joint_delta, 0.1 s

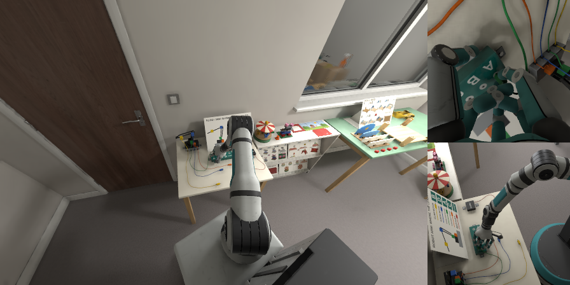R joints 33 66 85 77 28 -88, 667 -258 49, 53 21 -82, 84 -30 46, 47, tips 0 -62 146, 11 -4 147, -12 -18 92, -7 9 147, 14 5 119. Torso joints 737. Base. Camera 11 143 966, 60 -37 -71, -52 -86 0

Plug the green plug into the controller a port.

R499505498502498498485t500500500i487506492m500501502r509489492l502501497
